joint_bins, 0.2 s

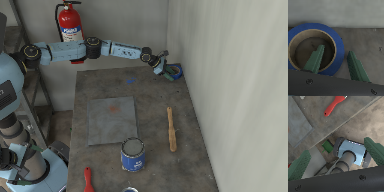R joints 94 32 -69 76 -73 94 -151, 521 -120 244, 0 46 -89, 34 -84 -43, 110. L joints 60 69 -68 35 98 -31 -12, 499 803 19, 64 37 -67, 50 -87 0, 48. Torso joints 280. Camera 1180 -278 1158, -45 53 -72, 78 63 -1

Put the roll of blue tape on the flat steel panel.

128 128 128 128 128 128 128 255 128 127 129 126 130 128 125 18 128
